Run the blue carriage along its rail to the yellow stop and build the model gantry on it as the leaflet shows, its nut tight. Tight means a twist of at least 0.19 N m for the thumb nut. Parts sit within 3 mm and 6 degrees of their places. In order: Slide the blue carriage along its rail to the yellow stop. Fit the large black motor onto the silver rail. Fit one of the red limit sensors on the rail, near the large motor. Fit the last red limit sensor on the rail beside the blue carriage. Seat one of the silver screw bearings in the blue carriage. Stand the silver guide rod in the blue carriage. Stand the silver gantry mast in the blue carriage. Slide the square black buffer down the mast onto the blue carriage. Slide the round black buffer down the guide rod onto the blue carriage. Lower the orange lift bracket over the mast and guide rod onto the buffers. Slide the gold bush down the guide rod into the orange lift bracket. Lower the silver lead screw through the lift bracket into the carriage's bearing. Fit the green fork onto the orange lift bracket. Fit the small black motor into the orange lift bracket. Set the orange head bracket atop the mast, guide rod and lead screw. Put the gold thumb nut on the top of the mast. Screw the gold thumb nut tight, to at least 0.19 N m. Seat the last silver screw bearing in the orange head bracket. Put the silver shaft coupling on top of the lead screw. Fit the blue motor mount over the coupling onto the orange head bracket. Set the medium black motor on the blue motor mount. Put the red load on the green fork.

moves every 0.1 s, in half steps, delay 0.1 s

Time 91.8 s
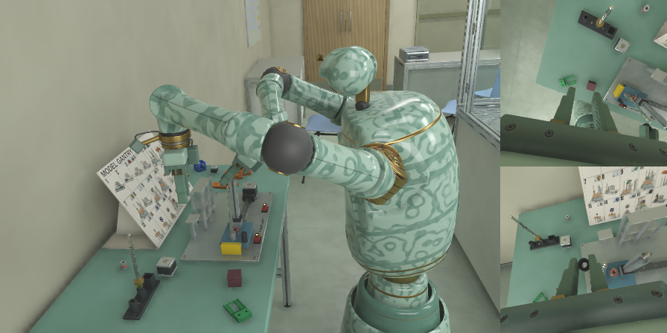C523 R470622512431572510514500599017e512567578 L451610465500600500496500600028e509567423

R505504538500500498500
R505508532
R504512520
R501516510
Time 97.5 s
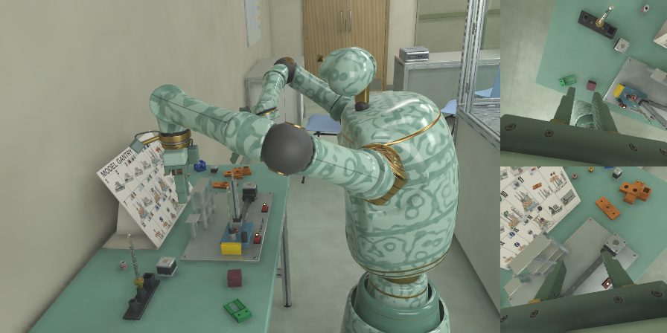C523 R479633582458581541570500571060e524568626 L451610466500600500496500600028e509568423

R497552609496532496500
R497554611496534496500
R495552609496534496500
R497554607496532498500
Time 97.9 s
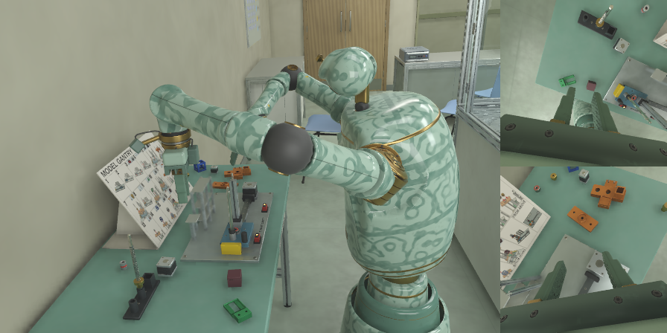C523 R478645606472584547586500552060e531577640 L451610466500600500496500600028e509568423

R497554607496530498500e529534536
R495554607496532498500
R493554605496532498500
R488552597496530498500
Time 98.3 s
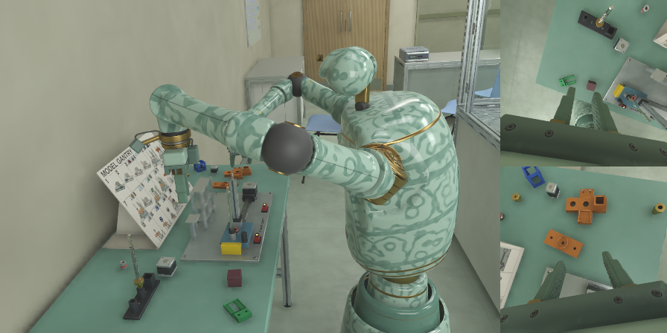C523 R477655627484586548595500533060e537586648 L451610466500600500496500600028e509568423

R483548586496526500500
R482540568498520502500
R484530547498514502500
R488520529498508500500
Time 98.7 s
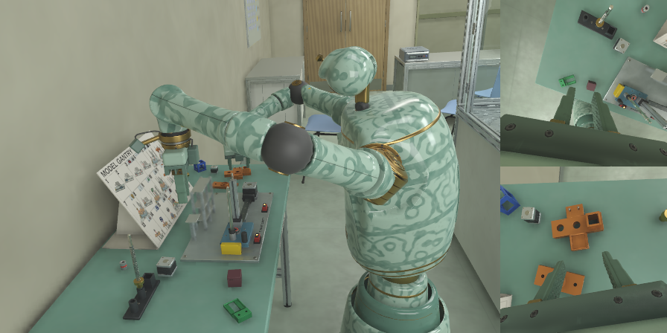C523 R473667648496588548600500510060e538594651 L451610466500600500496500600028e509568423

R493512517500504500500
R497504506
hold
hold
